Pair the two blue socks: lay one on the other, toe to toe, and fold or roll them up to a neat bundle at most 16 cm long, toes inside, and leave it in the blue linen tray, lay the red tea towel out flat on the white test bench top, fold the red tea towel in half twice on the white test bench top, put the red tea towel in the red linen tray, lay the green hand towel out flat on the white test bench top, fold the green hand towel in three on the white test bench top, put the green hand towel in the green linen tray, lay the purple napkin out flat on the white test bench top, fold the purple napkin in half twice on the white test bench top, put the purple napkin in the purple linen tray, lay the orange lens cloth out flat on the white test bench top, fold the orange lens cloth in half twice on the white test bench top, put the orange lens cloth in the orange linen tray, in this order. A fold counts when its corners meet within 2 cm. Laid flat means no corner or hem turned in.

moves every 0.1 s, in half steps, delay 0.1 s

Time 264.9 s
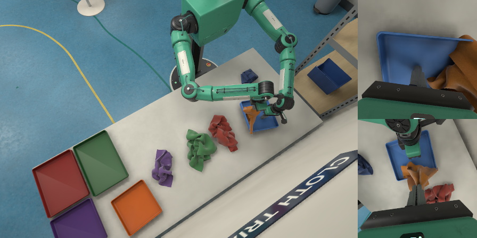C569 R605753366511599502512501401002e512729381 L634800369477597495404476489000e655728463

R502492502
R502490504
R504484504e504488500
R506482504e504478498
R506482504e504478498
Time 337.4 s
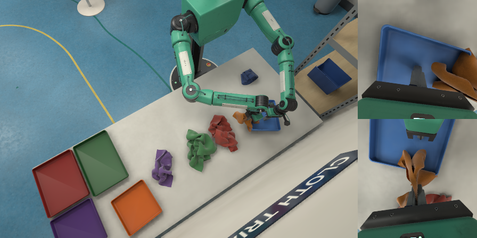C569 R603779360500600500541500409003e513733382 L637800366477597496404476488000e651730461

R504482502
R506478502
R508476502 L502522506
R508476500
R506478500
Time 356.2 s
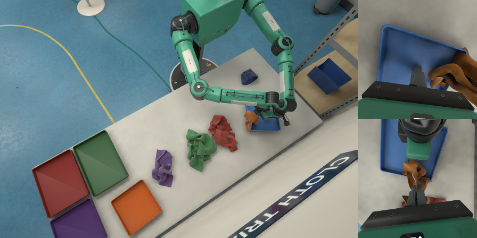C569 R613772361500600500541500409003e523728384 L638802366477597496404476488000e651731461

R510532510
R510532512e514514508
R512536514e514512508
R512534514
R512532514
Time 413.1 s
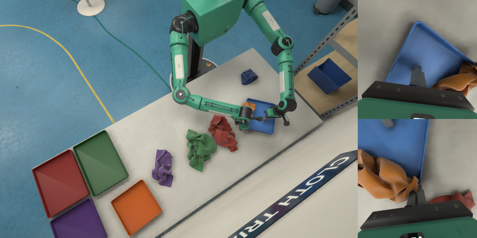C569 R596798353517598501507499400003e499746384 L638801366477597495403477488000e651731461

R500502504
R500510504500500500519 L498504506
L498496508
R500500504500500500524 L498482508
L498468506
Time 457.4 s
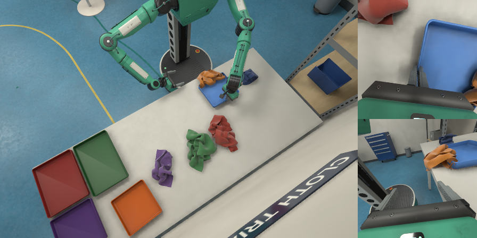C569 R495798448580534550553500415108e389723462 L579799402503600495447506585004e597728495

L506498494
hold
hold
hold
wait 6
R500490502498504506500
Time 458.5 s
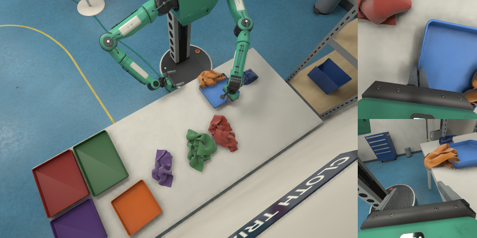C569 R495798448580534550553500415108e389723462 L579799401503600494447507585004e596728495

R500480500498506512500
R502468500498510520500 L502500502
R504460500496514524496
R504454498496516526500
R502456498496516528496
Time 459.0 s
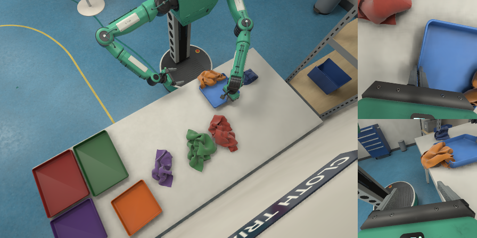C569 R495790448577550541543507410104e384715467 L579799401503600494447506585004e596728495

R502456500496516528500
R504458500496516526500
R510462500496516526500
R514468500496516526497
R520478502500522524507
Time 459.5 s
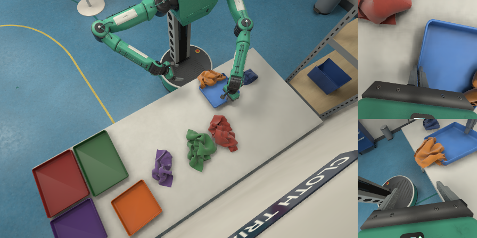C569 R496781447568568529529511405100e381710471 L579799401503600494447507585004e596728495

R526486504502526518500
R534492506502528516500
R538494506504528516500
R542496508504528516500
R542498508502528516497
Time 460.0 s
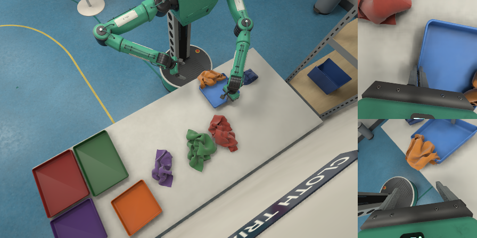C569 R504778448561578515503516401100e384713467 L579799401503600494447507585004e596728495

R540498508502528514500
R540498508504528514500
R540498508504528516500
R542498506502528516500
R540498506502528516500
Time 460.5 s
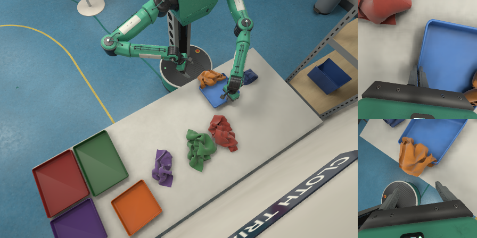C569 R515778449551586503475517405097e394723456 L579799401503600494447507585004e596728495

R540498508504528516503
R540500508504528516500
R540498508502528516494
R540498508502528516500e580524452
R540498508502528516494
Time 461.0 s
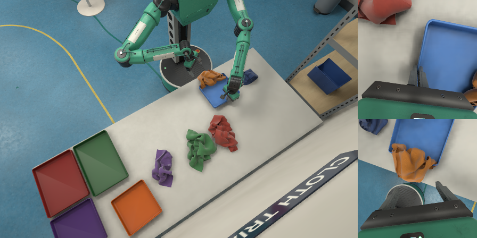C569 R527778450536593493447514416094e416734440 L579799401503600494447507585004e596728495

R540498506502526516500
R540498508502526516500
R540496508502528516500
R540498508504528516500
R540498508504526514500
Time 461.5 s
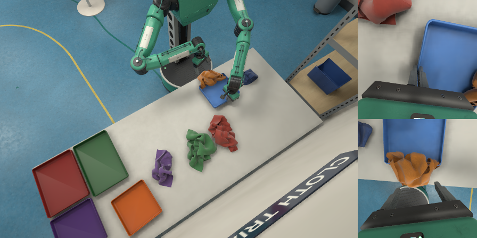C569 R538778452519597488426507433092e440738431 L579799401503600494447507585004e596728495

R538498508502526514503
R532498506502522512500
R524498506502516510495
R512498504
hold
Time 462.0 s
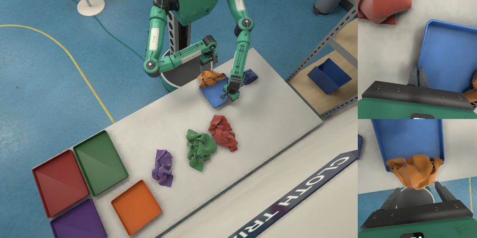C569 R545778453507599488415500447090e455740428 L579799401503600494447506585004e596728495

hold
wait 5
R502500504
hold
hold
R500498502
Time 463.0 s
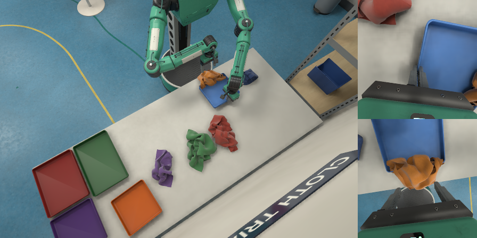C569 R545778453508599488415500447090e455740429 L579799401503600494447507585004e596728495

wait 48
R500508502
R500522502500500500503
R500536504
R500546504500500500495e496516504
R500552502e496518506 Le504496500
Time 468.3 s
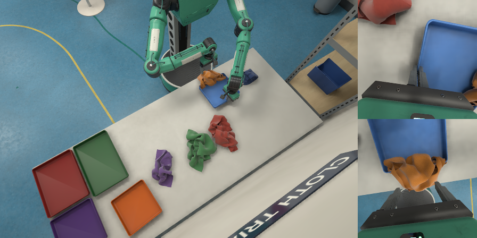C569 R545786453508599488415500447089e454743429 L579799401503600494447507585004e596729495

R500552502498500500496e494522508
R500552504
R500550504
R500540502
R500528502
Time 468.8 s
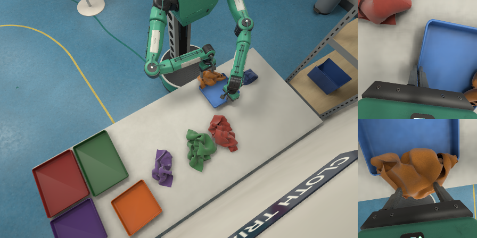C569 R545799453507599488416500446085e453749432 L579799401503600494447507585004e596728494

R500514502500502500497
hold
R500498504500500500500
hold
hold
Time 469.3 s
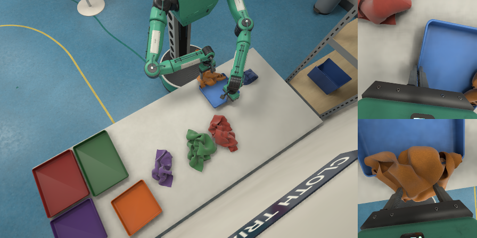C569 R545801453507599488415500447082e453750432 L579799401503600494447507585004e596728494

hold
R502498502500500500505
hold
R500498502500500500497
R500500502
R500502502500500500496
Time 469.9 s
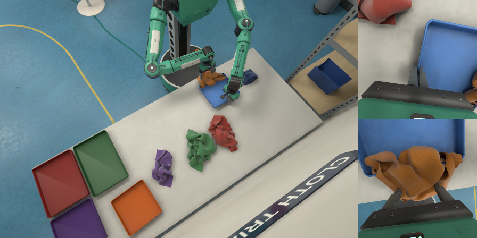C569 R545802453507599488415500447084e453750432 L579799401503600494447507585004e596728494

R502504502
R500504500
R500504502
R500502502
R500504502500500500504
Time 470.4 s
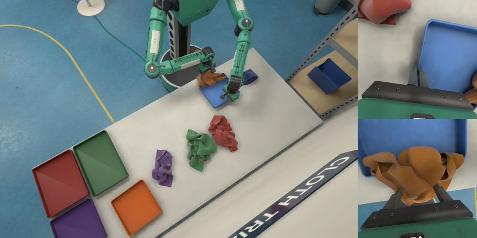C569 R545802453508599488415500447083e452750432 L579799401503600494447507585004e596728494

hold
R500502502498500502497
R500502502498500502490
R498504500500500500490
R496504500500500500490
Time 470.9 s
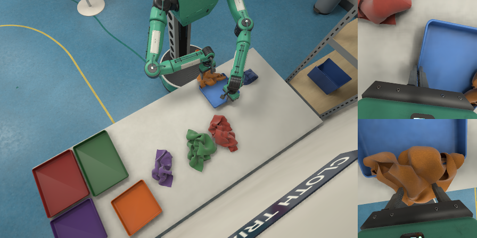C569 R545802453508599488415500447074e453750432 L579799401503600494447507585004e596728494

R494502498500500502490
R494502498500500502490
R494502498498500502490
R492504498498500500490
R492504498500500500490
